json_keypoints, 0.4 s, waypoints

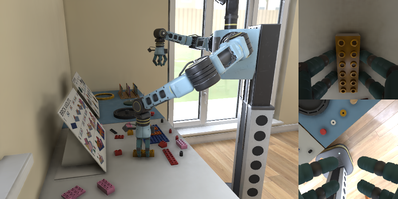R 421 -339 317, 0 0 -100, -34 -94 0, 22, tips 19 -19 109, 19 19 109, -19 20 109, -19 -20 109. L 459 301 18, 0 0 -100, 7 -100 0, 29, tips 19 22 131, 19 -23 131, -19 -23 131, -19 23 131. Base. Camera 336 1191 511, 10 -96 -27, -99 -10 -1
{"right": {"points": [421.7, -339.1, 437.3, 428.3, -319.8, 317.2, 414.1, -359.1, 317.4], "thumb": [18.6, -19.2, 108.6], "index": [18.6, 18.8, 108.7], "middle": [-18.6, 19.6, 108.7], "ring": [-18.6, -19.8, 109.2]}, "left": {"points": [458.8, 301.4, 138.5, 460.5, 276.5, 18.6, 457.2, 325.7, 18.4], "thumb": [18.6, 22.1, 131.2], "index": [18.6, -23.4, 131.1], "middle": [-18.6, -23.0, 131.3], "ring": [-18.6, 23.1, 131.2]}, "base": [0.0, 0.0, 0.000]}

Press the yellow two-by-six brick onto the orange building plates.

{"right": {"points": [421.6, -339.0, 437.3, 428.2, -319.6, 317.2, 413.9, -359.2, 317.4], "thumb": [18.6, -18.9, 108.3], "middle": [-18.6, 19.3, 108.5], "ring": [-18.6, -19.8, 109.3]}, "left": {"points": [458.7, 301.4, 144.0, 459.8, 285.9, 24.1, 457.7, 316.2, 24.0], "thumb": [18.6, -4.4, 119.0], "index": [18.6, 14.8, 111.0], "middle": [-18.6, 15.3, 110.2], "ring": [-18.6, -14.9, 111.2]}, "base": [-0.1, 0.1, 0.000]}
